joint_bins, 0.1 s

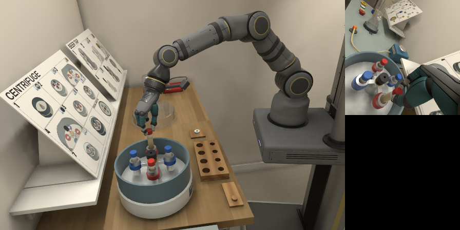R joints -9 32 26 74 7 41 -35, 533 313 191, 3 3 -100, 54 84 4, 7, tips 14 25 105, 13 51 106, 6 38 52. Torso joints 529. Base. Camera 339 905 563, 17 -87 -47, -99 -15 -9

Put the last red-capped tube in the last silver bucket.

128 129 128 129 128 126 128 0 128 128 128 128 128 128 128 128 128 128 128 128 128
